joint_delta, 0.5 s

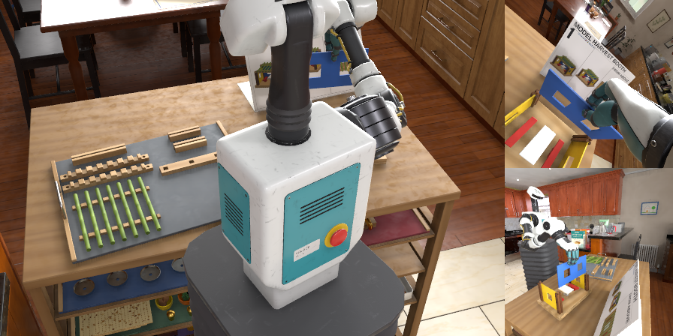R joints 42 44 75 33 -81 2, 553 -570 266, 3 -3 -100, 96 -26 3, 0, tips 16 42 124, 20 55 125, 5 53 125, -12 50 121, -28 51 109. Torso joints 455. Base. Camera -574 408 1076, 65 -40 -64, -54 -84 -2

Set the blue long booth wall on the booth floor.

R481500503500520500500t498530485i500479490m500493497r500497498l500500500 B500500500
